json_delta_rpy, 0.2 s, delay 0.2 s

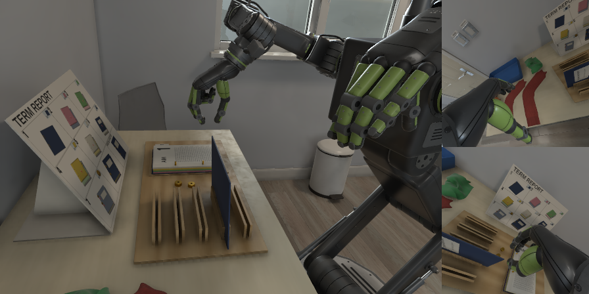R 499 -102 216, -2 4 -100, 94 -33 -4, 20, tips 15 29 124, 23 65 126, 6 65 125, -10 40 66, -21 40 59. L 443 298 341, 0 0 -100, -100 0 0, 96, tips 15 12 123, 21 -106 124, 4 -106 125, -13 -107 122, -28 -104 102. Base. Camera 760 540 466, -38 -82 -43, -92 39 6

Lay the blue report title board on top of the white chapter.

{"right": {"position": {"x": 5.1, "y": 34.2, "z": -2.8}, "rotation": {"roll": -0.7, "pitch": -0.4, "yaw": 2.2}, "grip": 0.22}, "left": {"position": {"x": -0.2, "y": 0.5, "z": 0.0}}}
